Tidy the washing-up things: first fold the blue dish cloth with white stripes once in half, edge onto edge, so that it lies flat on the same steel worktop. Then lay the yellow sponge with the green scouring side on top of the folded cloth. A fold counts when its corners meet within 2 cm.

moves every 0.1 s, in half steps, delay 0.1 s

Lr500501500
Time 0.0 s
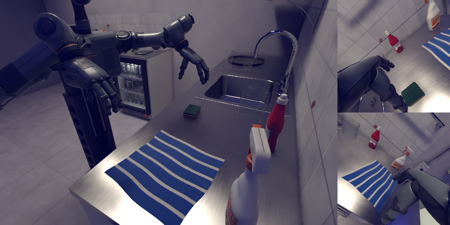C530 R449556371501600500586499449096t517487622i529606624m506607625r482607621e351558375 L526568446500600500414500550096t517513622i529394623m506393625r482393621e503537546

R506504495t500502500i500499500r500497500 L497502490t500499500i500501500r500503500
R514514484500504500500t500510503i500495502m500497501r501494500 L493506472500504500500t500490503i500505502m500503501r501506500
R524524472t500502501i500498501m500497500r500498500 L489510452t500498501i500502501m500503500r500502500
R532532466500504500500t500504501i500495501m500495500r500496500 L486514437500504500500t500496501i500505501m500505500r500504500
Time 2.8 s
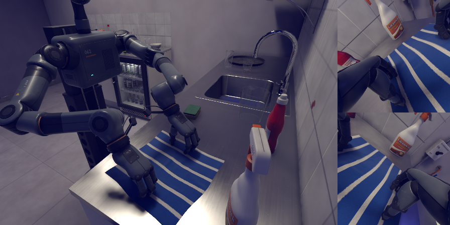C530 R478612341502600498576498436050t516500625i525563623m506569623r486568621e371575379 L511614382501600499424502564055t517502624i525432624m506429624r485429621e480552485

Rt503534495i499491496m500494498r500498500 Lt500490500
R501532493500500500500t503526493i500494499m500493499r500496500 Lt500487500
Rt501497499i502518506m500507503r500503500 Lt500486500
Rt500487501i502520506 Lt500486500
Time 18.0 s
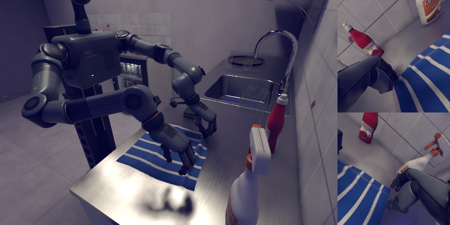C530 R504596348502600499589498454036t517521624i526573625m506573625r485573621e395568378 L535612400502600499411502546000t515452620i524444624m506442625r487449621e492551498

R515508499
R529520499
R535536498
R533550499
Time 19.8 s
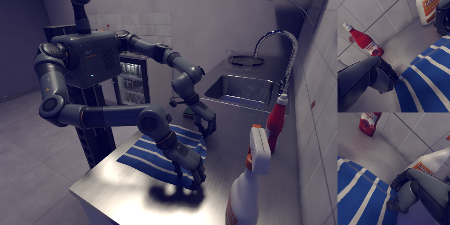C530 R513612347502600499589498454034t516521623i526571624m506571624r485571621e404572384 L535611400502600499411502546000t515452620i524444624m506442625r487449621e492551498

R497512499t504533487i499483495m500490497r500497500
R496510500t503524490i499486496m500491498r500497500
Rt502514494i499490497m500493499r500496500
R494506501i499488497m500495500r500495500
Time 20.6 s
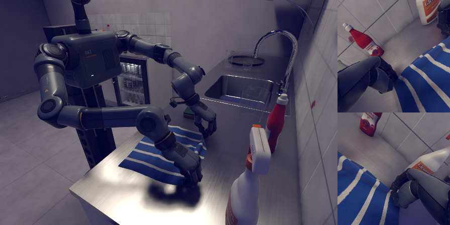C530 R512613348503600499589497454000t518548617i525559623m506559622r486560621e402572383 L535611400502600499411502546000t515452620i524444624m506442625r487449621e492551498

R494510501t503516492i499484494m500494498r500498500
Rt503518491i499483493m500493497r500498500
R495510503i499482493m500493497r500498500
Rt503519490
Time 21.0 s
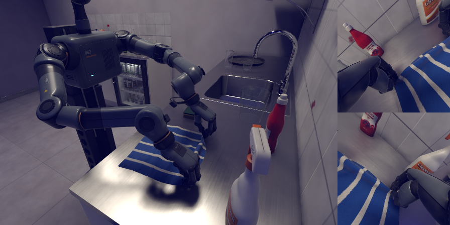C530 R511612348503600499589497454000t518548618i525559623m506558623r487557621e402573383 L535611400502600499411502546000t515452620i524444624m506442625r487449621e492551498

R494510501r500499500
Ri498481493m500492497r500499500
R496510500
R496504500t503519490r500499500 L500498500
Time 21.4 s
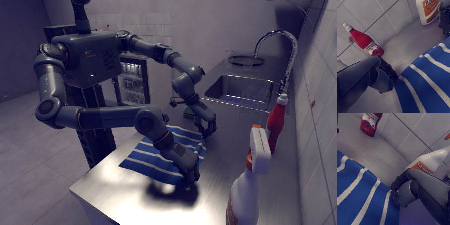C530 R511612348503600499589497454000t518548618i525560624m506558623r487556621e401573383 L535611400502600499411502546000t515452620i524444624m506442625r487449621e492551498

R494494501t503520490i498480492m500492497r500499500 L498494501
R489476501t504521489 L495482503
R482454500m500491496r500498500 L489468505
R470438504t504522488i498479491 L479450511
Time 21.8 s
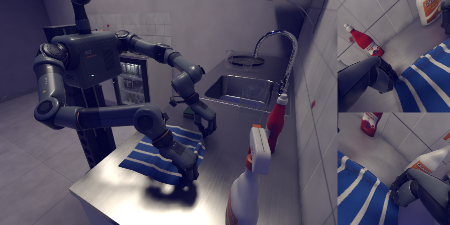C530 R510610348502600499589498454000t518548619i525559624m506557624r487555621e400572382 L534610400502600499411502546000t515452620i524444624m506442625r487449621e492550499

R462434508 L471442514
R472456507m500490496e474484484 L480460510
L493486504
hold
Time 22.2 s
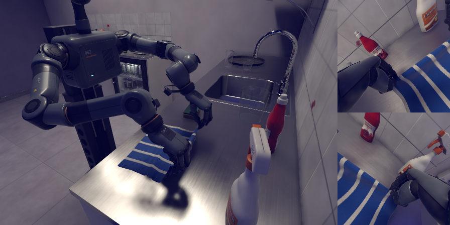C530 R503598349502600499589497454000t518548619i525559625m506557624r487553621e394570379 L530600402502600499411503546000t515453620i524444624m506442625r487449621e495546503

Ri498478491r500499500
hold
hold
R498496501t504523487i498478490m500490495
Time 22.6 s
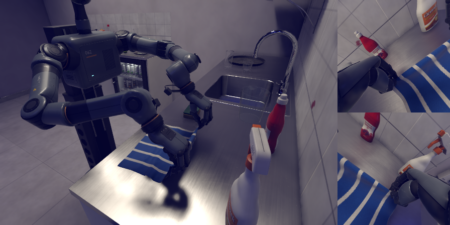C530 R504599349502600499589498454000t518547619i525559625m506556624r487552621e394569378 L530600402502600499411502546000t515453620i524444624m506442625r487449621e495546503

R498496501 L498498501
hold
hold
hold
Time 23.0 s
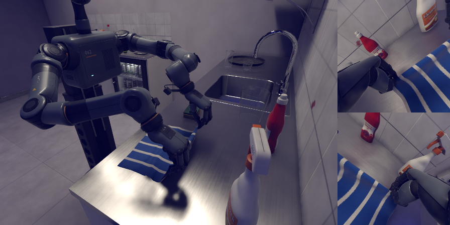C530 R503598349502600499589498454000t518547619i525559625m506556624r487552621e394569378 L530600402502600499411502546000t515453620i524444624m506442625r487449621e495546503

hold
R480478510 L481478512
R459456521 L458456523e516488532
R434450533 L434450538e519486537
R415462545 L416462547e517492538
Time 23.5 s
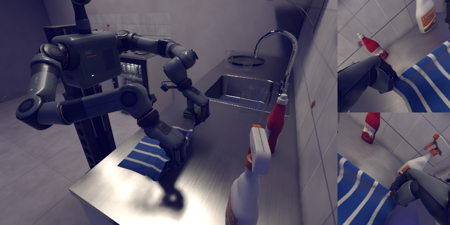C530 R499594351502600499589498454000t518547619i525559625m506556624r487552621e389568377 L526595404502600499411502546000t515453620i524444624m506442625r487449621e497544506

R408484549 L408484549
R407502547 L408502549
R418514542 L421516544t507475486
R431518537 L434520538
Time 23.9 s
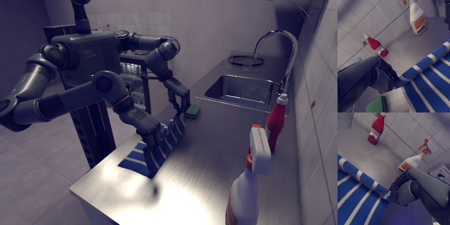C530 R481589361503600498589497454000t518547619i525559625m506556624r487552621e371569375 L507591414502600498411503546000t515453620i524444624m506442625r487449621e500543514

R460512523 L460514523
R486504507
hold
hold
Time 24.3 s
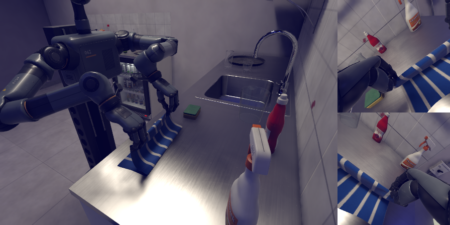C530 R471592366502600498589497454000t518547619i525559625m506556624r487552621e361569377 L497593419502600499411503546000t515452620i524444624m506442625r487449621e501544516

hold
hold
R498500501
R499502498
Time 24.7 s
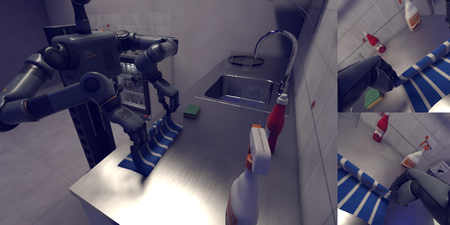C530 R471592366502600499589498454000t518547619i525559625m506556624r487552621e361569377 L498593418502600499411502546000t515452620i524444624m506442625r487449621e501544516

hold
L501500502
hold
hold
hold
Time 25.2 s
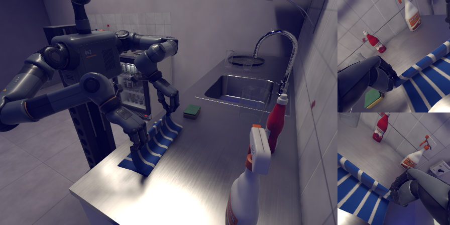C530 R471592365502600499589498454000t518547619i525559625m506556624r487552621e361569377 L498593419502600499411502546000t515452620i524444624m506442625r487449621e501544516

hold
R475514508 L473514509500498500500
R448530517502498499500 L445528519
R433542523502496499500 L428540525500498500500
R429548524500496500500 L424548527500496500500e494530492
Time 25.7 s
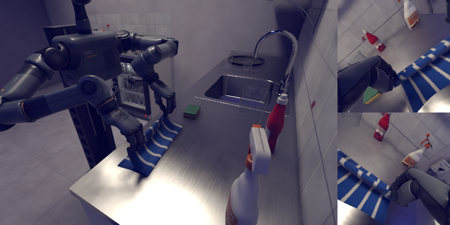C530 R466595367502600499589498455000t518547619i525559625m506556624r487552621e355569378 L493597420502600499411502545000t515452620i524444624m506442625r487449621e501545516

R441550521 L437550525e491536491
R457546517500498500500 L452546520500498500500e492530493
R472536512500496500500 L467536514500498500500e494518492
R481524507 L480526510
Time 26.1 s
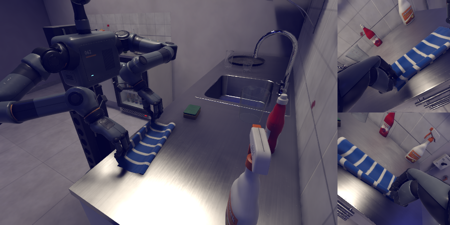C530 R454605372503600499590497457000t518547619i525559625m506556624r487552621e340570384 L479607425502600499410502543000t515452620i524444624m506442625r487449621e499552515

R488512504t502515493i499483493m500494497r500502500 L489512505500498500500t505484492i499514494m500509496r500498500
R496502502t500500501i499493497m500499499r500505500 Lt503499500i500505498m500504498r500495500
Rt499485504i500503500m500506501r499508499 Lt502515503i501494500m500495499r499489500
R498498501t499486504i500501499m500504500r499506500 L499500503t502513504i500497501m500499500r499494500
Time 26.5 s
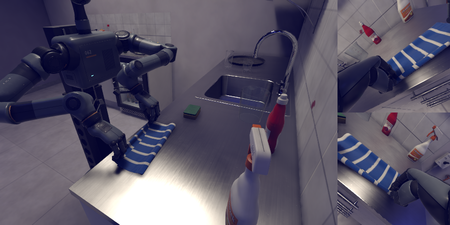C530 R451609373502600499591497458000t518547620i525559625m506556624r487554621e337571386 L476610427502600499409502542000t515453620i524444624m506442625r487447621e499553514

R496500502t499479503i501507500m500510500r499509500 Lt502519503i501492500m500493500r499491500
Rt500493501i500502500m500502500r500503501 L496498502t501508501i500497500m500498500r500497500
R496500502t500493500i501506500m500506500r499507500 L496498502t500508500i501493500m500493500r499492500
R495498503t500499500i500502500m500502500r500503500 L495498503t500501500i500499500m500499500r500498500
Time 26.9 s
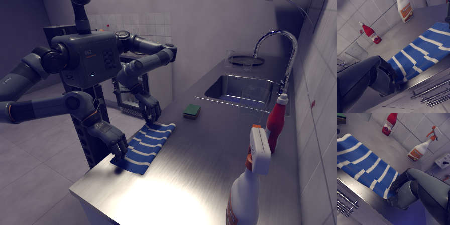C530 R451609373502600499591497458019t516528624i525563624m506564624r486563621e337570386 L475610427502600499409502542017t517470624i525437624m506437625r486437621e499553514

R493496504t500493500i501508500m500508500r499508500 L495498503t500505500i501494500m500494500r499494500
R493494504t500498500i500503500m500502500r500503500 L493494504t500501500i500498500m500498500r500498500
R496488502t500493500i501507500m500506500r499507500 L494486501t500507500i501493500m500493500r499493500
R498482501t500494500i501506500m500506500r499506500 L496482502t500507500i501492500m500492500r499493500
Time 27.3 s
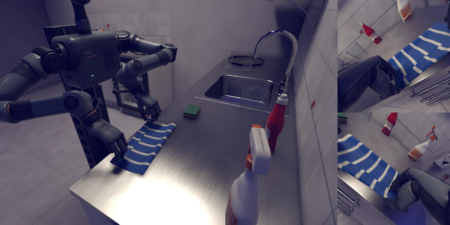C530 R449608373502600499591498458028t517524624i526569624m506569624r485569621e336570387 L474609428502600499409502542025t517474624i525433625m506432624r486432621e499553514

R499486503 L498486501t500507500m500493500
hold
Li500499500m500499500
hold
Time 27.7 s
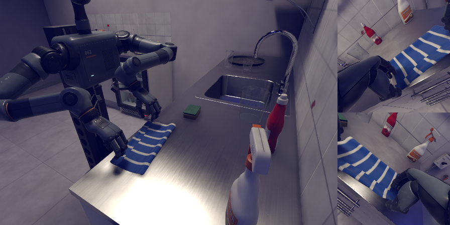C530 R449605374502600499591498458040t516519624i526575624m506575624r485575621e336569386 L474606428502600499409502542040t517481624i526425625m506425625r485425621e499552514

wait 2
R502500499 L503502501
hold
R502500499
hold
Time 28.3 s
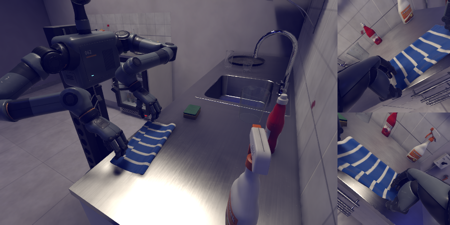C530 R449605373502600499591498458040t516519624i526575624m506575624r485575621e336569386 L474607428502600499409502542040t517481624i526425625m506425625r485425621e499552514

L500500500
hold
R500490500 L506498495
R500472500 L517496485
R501452497 L531496473
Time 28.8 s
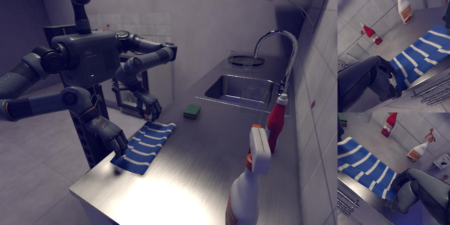C530 R449604373502600499591498458040t516519624i526575624m506575624r485575621e336569386 L475607427502600499409502542040t517481624i526425625m506425625r485425621e499552514

R501438493 L540500464
R500430487 L541510466
R499424480 L535522471500500500500
R500424473 L524528481
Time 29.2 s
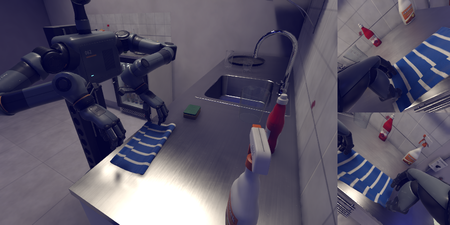C530 R449591371502600499591497458040t516519624i526575624m506575624r485575621e337565384 L483608420502600499409502542040t517481624i526425625m506425625r485425621e498551512

R499434471 L511526490
R500448473 L503522496e496518500
R500462478 L500516500
R498476483 L502510499500502500500
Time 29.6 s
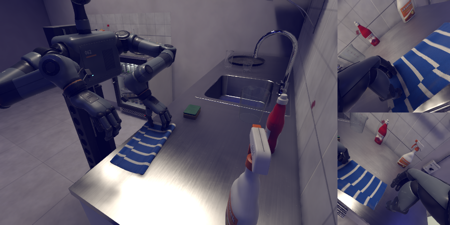C530 R449578366502600499591497458040t516519624i526575624m506575624r485575621e340560381 L485613418502600499409502542040t517481624i526425625m506425625r485425621e497553510

R500488491 L505508497500504500500
L512506494500506500500
R502502499 L521506489500506500500
L525506487499508498500
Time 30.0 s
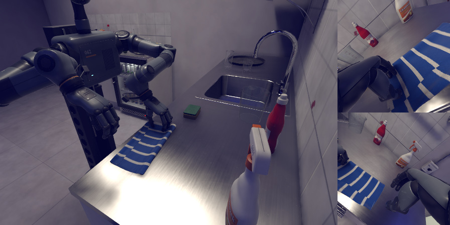C530 R449575364502600499591498458040t516519624i526575624m506575624r485575621e341559380 L487613417501600499411501545042t516483624i526425625m506425625r485425621e497554511

L519506493499508498500t501498500
L512500496
L506486499t501497500
L502480499
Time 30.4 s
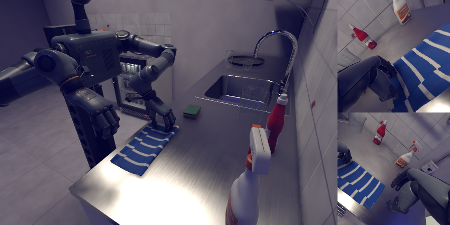C530 R449575364502600499591498458040t516519624i526575624m506575624r485575621e341559380 L490613415501600499413501549041t517482624i526425625m506425625r485425621e498553512

Lt500499500
hold
Lt499501500
hold
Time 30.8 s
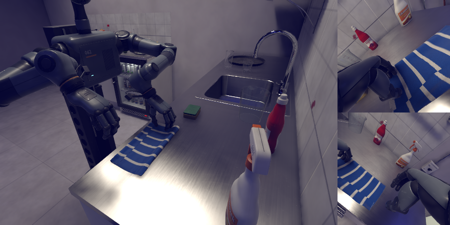C530 R449575364502600499591498458040t516519624i526575624m506575624r485575621e341559380 L490611415502600499413502549039t517481624i526425625m506425625r485425621e498552512

L503490501t500503500i500498500m500497500r500497500
L504472503t500503500
L506452508500498500500t500505500i500495500m500495500r500495500
L514440515
L526434525500498500500t500505500i500495500m500496500r500496500
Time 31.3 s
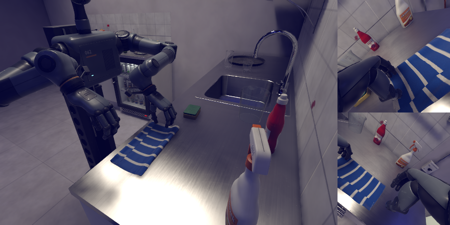C530 R449575364502600499591498458040t516519624i526575624m506575624r485575621e341559380 L491605416502600499412502548045t517484624i526423625m506422625r485422621e499549513

L538438535t500504500m500497500r500496500e514478540
L548444541500498500500t500504500i500496500m500496500r500496500
L553452547500496500500t500504500i500496500m500496500r500496500
L559460551t500504500i500496500m500496500r500496500
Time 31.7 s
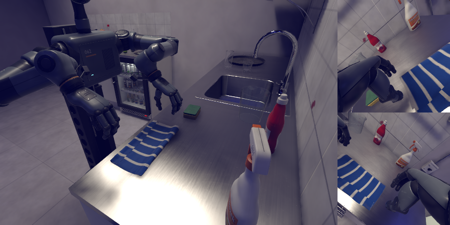C530 R449575364502600499591498458040t516519624i526575624m506575624r485575621e340558380 L498592423502600499412502547055t517489624i527418625m506417625r484417621e502544521

L560468553502498499500t500505500i500496500m500496500r500495500
L564474555t500504500i500496500m500496500
L562480556500498500500t500505500i500495500m500495500r500495500
L561486554500496500500t500504500m500496500
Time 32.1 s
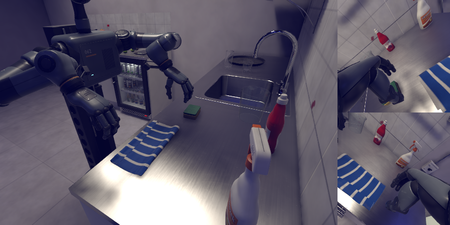C530 R449575364502600499591498458040t516519624i526575624m506575624r485575621e340559380 L511585434503600499411503545065t516494624i527413625m506412625r484412621e504539534

L554490549500496500500t500505500i500496500m500495500r500495500
L545498540t500505500i500496500m500496500r500496500
L535502529500498500500t500505500i500495500m500496500r500495500
L522504518m500497500
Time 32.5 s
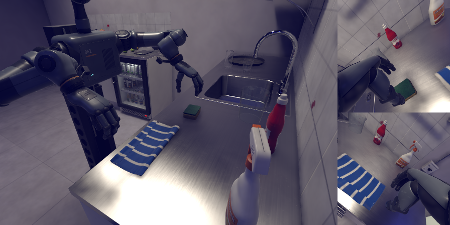C530 R449575364502600499591498458040t516519624i526575624m506575624r485575621e340559380 L523583445503600499410503544075t516499624i528408625m506407625r483407621e503537546

L509502509500498500500
hold
hold
L502524499r500501500
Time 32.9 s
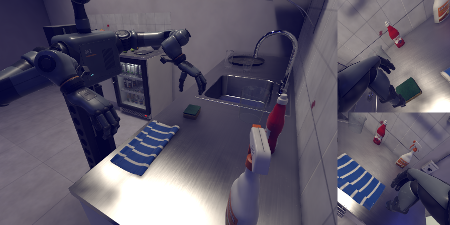C530 R449575364502600499591498458040t516519624i526575624m506575624r485575621e340559380 L526583447502600499410503543082t516503624i528404625m506404625r483404621e503537548

L506550499t501499500i500501500m500501500
L506570499t501497500i500502500
L506580499500502500500t500499500i500501500r500501500
L506580499t500497500i500502500m500501500
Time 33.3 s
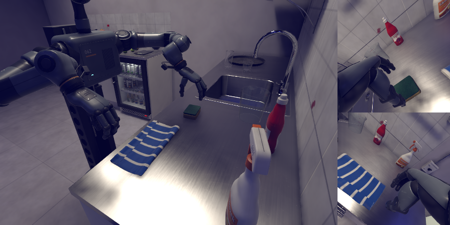C530 R449575364502600499591498458040t516519624i526575624m506575624r485575621e340559380 L526592447502600499410503543080t517502624i528405625m506405625r483405621e503541548

L503574501t499500500i500501500r500501500e497536499
L500558500t500500499m500501500e497532499
L500544500t500498500i500503500m500503500r500502500
L502526499t500496500i500505500m500505500r500504500
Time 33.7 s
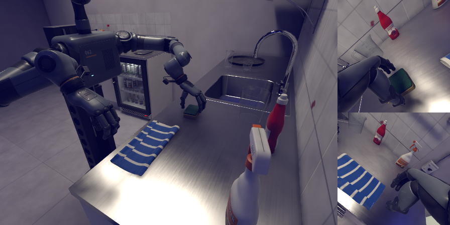C530 R449576364502600499591498458040t516519624i526575624m506575624r485575621e341559380 L527608447502600499410502543077t517500624i528407625m506405625r483405621e502548547

L500514500t500495500i500505500m500505500r500504500
Lt500498500i500501500m500501500r500505500
Lt500494500i500503500m500501500
L500500500t500496500i500504500m500505500r500504500
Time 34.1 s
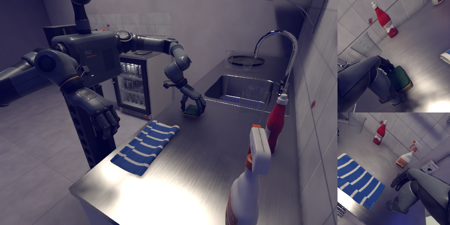C530 R449575364502600499591498458040t516519624i526575624m506575624r485575621e341559380 L527612447502600499410503543068t517496624i527411625m506410625r484410621e502550547

Lt500495500i500505500m500511500r500505500
Lt500496500i500505500m500505500
Lt500495500i500505500m500505500r500505500
Li500505500m500504500r500505500
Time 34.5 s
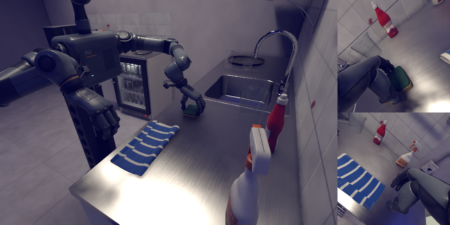C530 R449575364502600499591498458040t516519624i526575624m506575624r485575621e341559380 L527612447502600499410503543060t517492624i527415625m506417625r484415621e502550547

Lt500495500
hold
Lt500498500i500501500m500501500r500504500
Lt500494500i500503500m500502499r501506500
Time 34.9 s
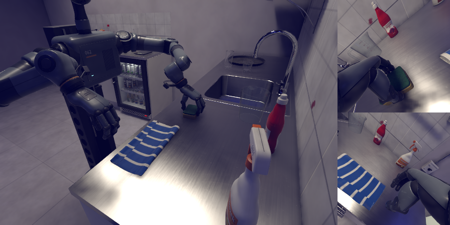C530 R449575364502600499591498458040t516519624i526575624m506575624r485575621e341559380 L527612447502600499410503543055t517491624i527419625m506419625r484419621e502550547

Lt500490499i500505499m500503499
L500498500t501488499i500506499m500504499
L500488500t500488500i500506500r500504500
L500474500t500489500i500506500m500504500r500504500
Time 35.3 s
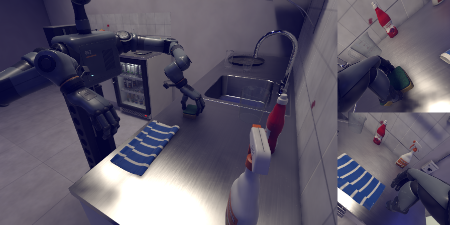C530 R449575364502600499591498458040t516519624i526575624m506575624r485575621e341559380 L527612447502600499410503543049t517487623i526421624m506421624r485423621e502550547

L498456501t500491500m500504500r500505499
L498446501t500494499i500504500r500505499
L501462502t500495499m500503500r500505499
Lt500496500r500505500
